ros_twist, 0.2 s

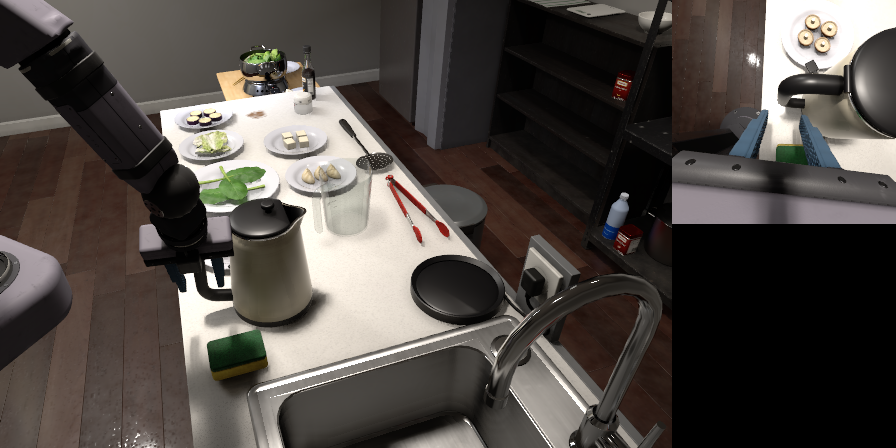R 306 -170 124, 29 28 -92, 63 -78 -3, 52. Camera -159 -691 714, 71 39 -59, 46 -89 -3

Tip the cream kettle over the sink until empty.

twist: {linear: {x: 0.101, y: 0.094, z: -0.091}, angular: {x: 0.01, y: 0.03, z: 0.02}}
gripper: {position: 0.046}
